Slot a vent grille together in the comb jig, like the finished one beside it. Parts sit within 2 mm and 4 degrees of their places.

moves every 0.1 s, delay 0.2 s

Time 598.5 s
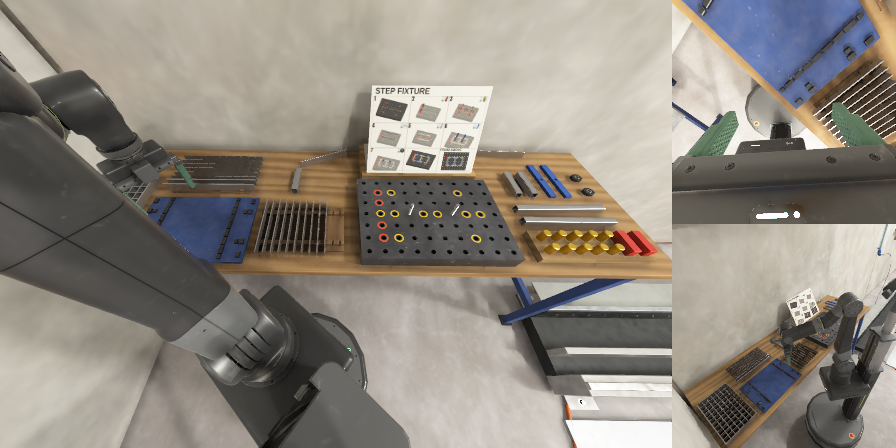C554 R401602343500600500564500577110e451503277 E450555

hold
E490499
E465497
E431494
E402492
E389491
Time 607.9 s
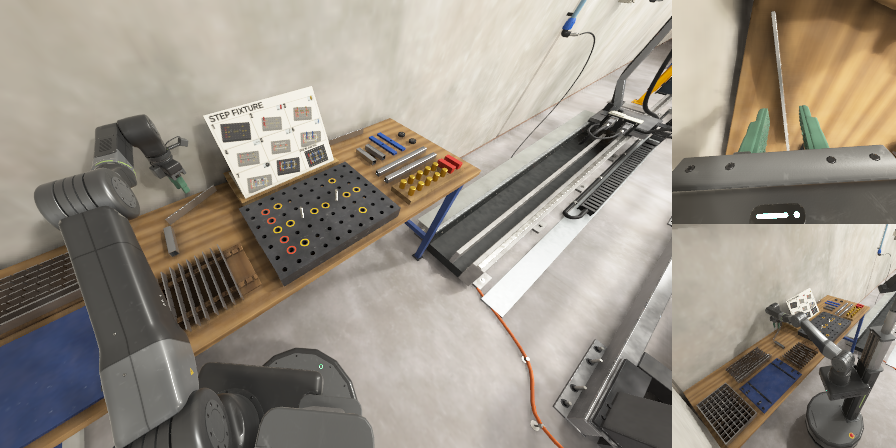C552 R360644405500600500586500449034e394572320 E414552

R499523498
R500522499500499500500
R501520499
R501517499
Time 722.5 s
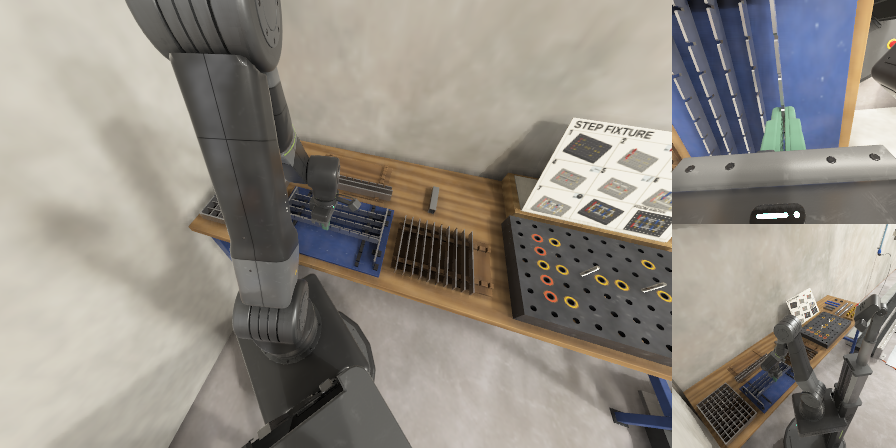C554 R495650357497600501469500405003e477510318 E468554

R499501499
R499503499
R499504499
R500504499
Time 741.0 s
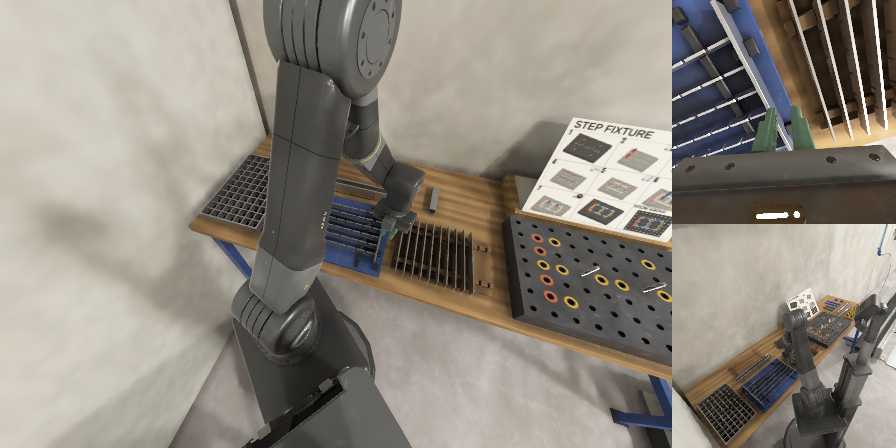C554 R546651349500600500583500444016e504515320 E468554

R517501499500488499500
R512504500500490500500
R509508500500493500500
R504513500
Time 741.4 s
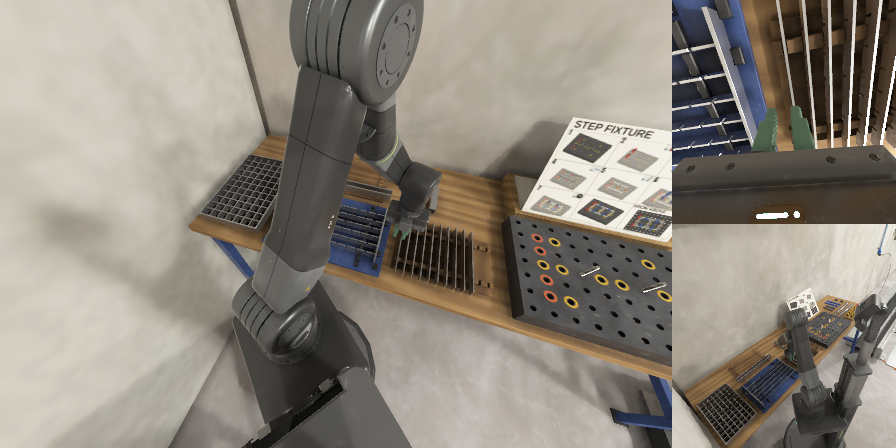C554 R555651349500600500593500463016e509517321 E468554

R500515500
R498514500
R499512500
R499509500
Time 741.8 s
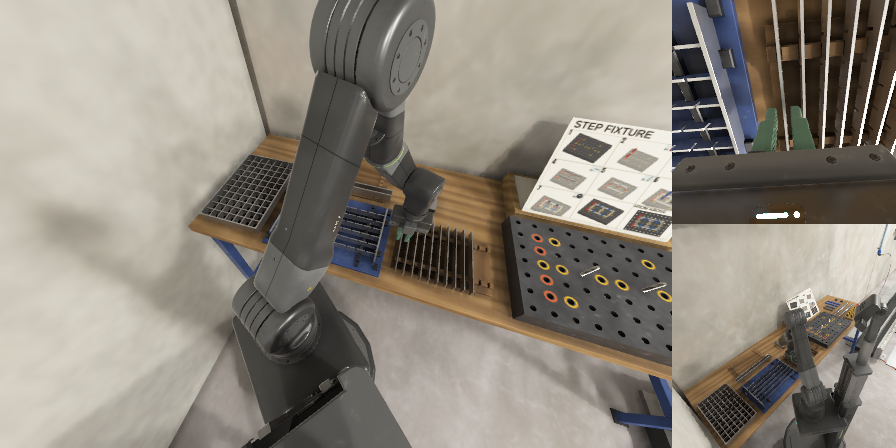C554 R558656349500600500595500469016e513520324 E468554

R499507499
R499503499
hold
hold
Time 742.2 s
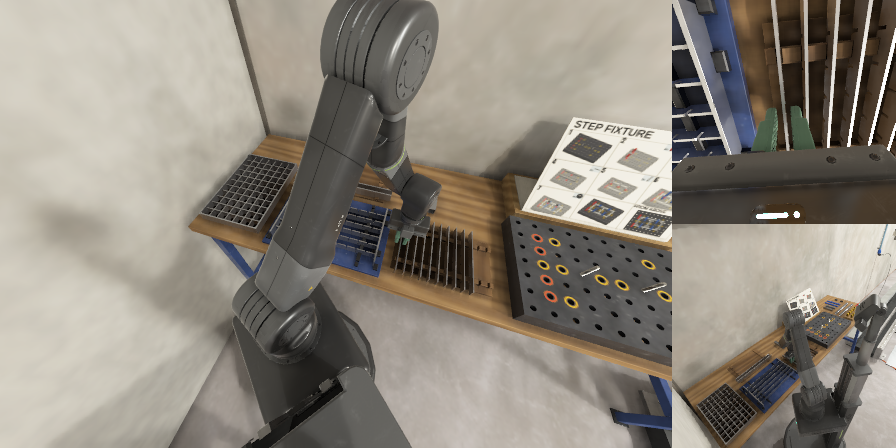C554 R557661349500600500595500469016e515522327 E468554

R499500500500500500494
hold
hold
hold
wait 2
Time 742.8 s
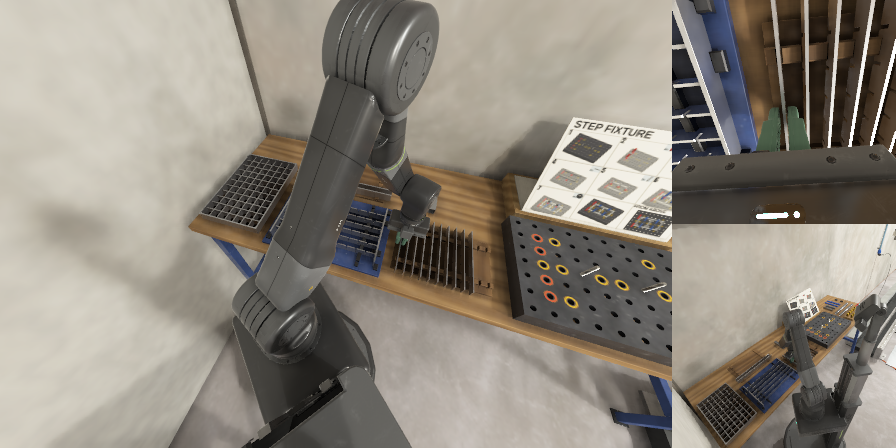C554 R557661349500600500595500469009e515523327 E468554

R499499500500500500491
hold
hold
hold
hold
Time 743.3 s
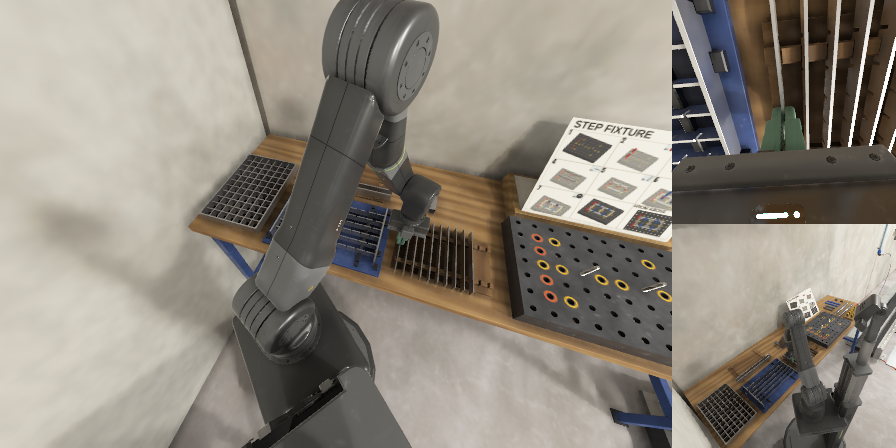C554 R557661349500600500595500469002e515523327 E468554

hold
R499496500
R499492499
R499485499
R499480500
R498478501
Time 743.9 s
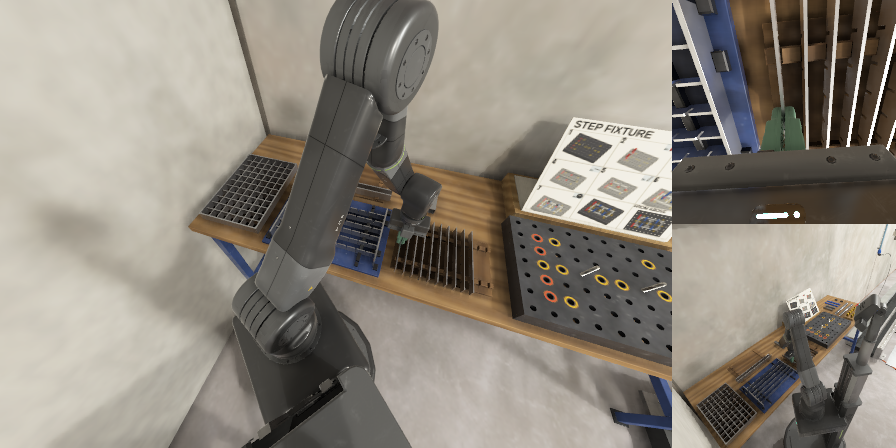C554 R557660349500600500595500469002e515522326 E468554

R495479502
R487485504
R477491507
R467496510
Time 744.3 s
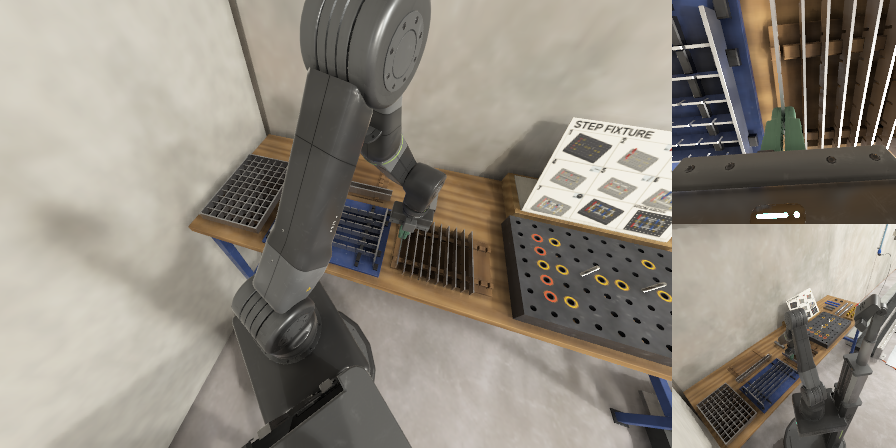C554 R557651349500600500595500469002e510517321 E468554

R460498512
R456499513
R455499514
R455500514
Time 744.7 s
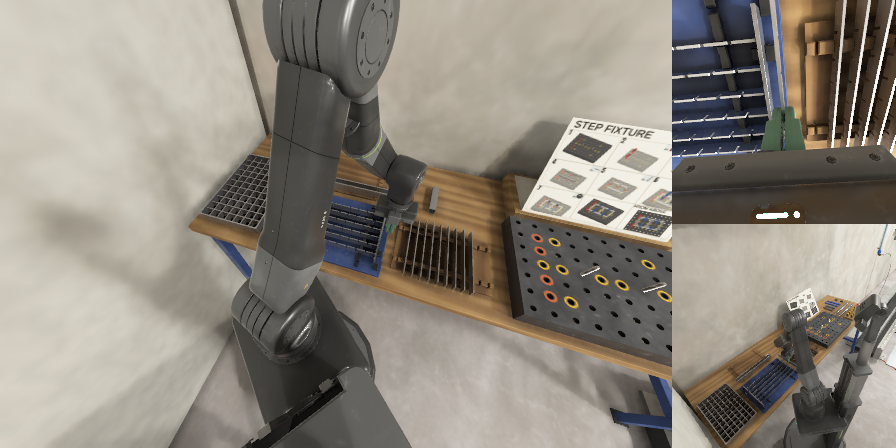C554 R546649353500600500595500469002e501514321 E468554

R455500514
R454499514
R454499514
R455499514
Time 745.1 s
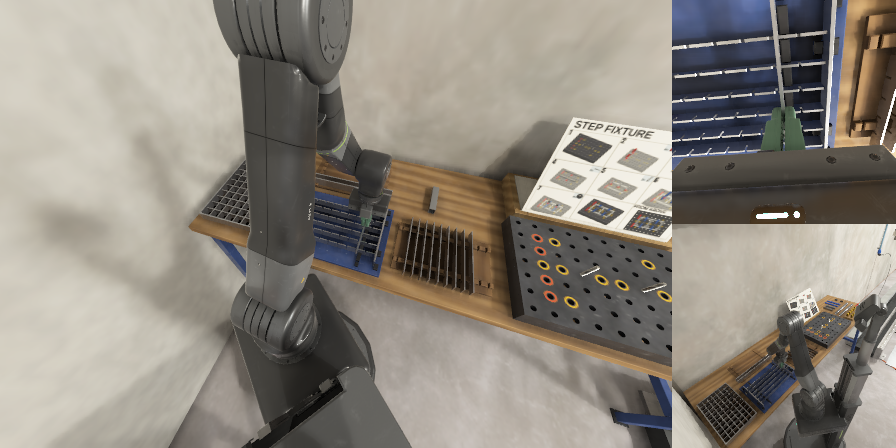C554 R525649359500600500595500469002e491512322 E468554

R455499515
R455499515
R455500515
R455500514
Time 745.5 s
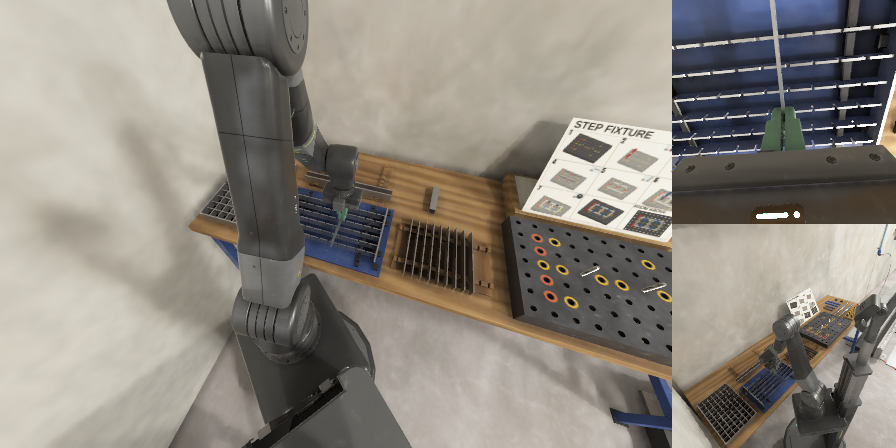C554 R506648366500600500595499469002e481511323 E468554

R455499514
R456499514
R457499514
R461500513
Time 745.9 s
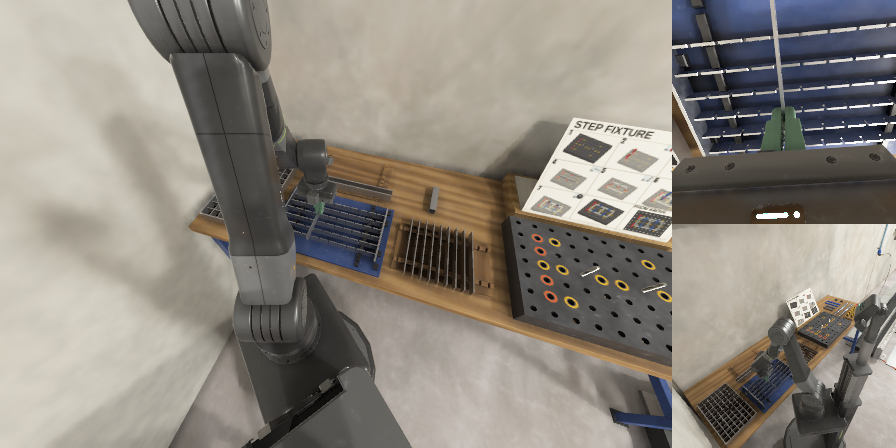C554 R487648372501600500595499469002e472512324 E468554

R467500511
R475501509
R482502506
R490505503
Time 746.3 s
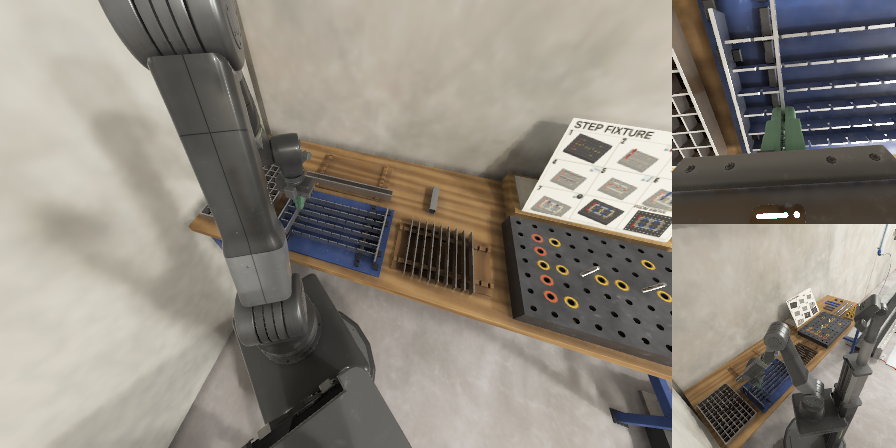C554 R470649377500600500595500469002e464513326 E468554

R495507501
R499507499
R500506499
R500503499
